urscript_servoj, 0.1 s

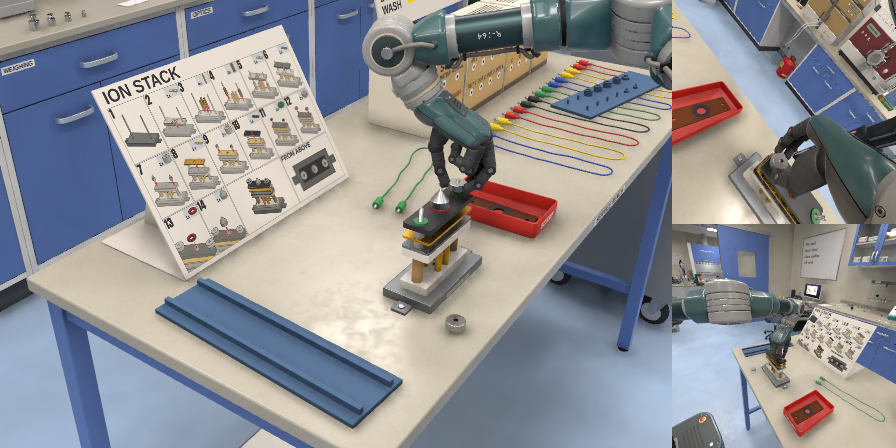R joints 118 61 -128 83 -73 115 5, 437 -427 144, 1 -1 -100, -98 -21 -1, 18, tips 14 28 124, 24 62 126, 6 62 125, -10 43 56, -22 42 51. Torso joints 676. Base. Camera 167 528 636, 38 -78 -50, -90 -44 0
servoj([2.0531, 1.0665, -2.2268, 1.4489, -1.2764, 2.0147, 0.0822])
rq_move(206)
set_thumb([0.014, 0.028, 0.124])
set_index([0.024, 0.062, 0.126])
set_middle([0.006, 0.062, 0.125])
set_ring([-0.010, 0.043, 0.056])
set_little([-0.022, 0.042, 0.051])
set_torso([0.676])
set_base([0.000, 0.000, 0.0000])

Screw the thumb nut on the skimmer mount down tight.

servoj([2.0123, 1.0901, -2.1997, 1.2883, -1.0261, 1.9814, 0.4822])
rq_move(245)
set_thumb([0.018, 0.043, 0.120])
set_index([0.022, 0.054, 0.123])
set_middle([0.006, 0.056, 0.122])
set_little([-0.021, 0.041, 0.051])
set_base([0.000, 0.000, -0.0001])
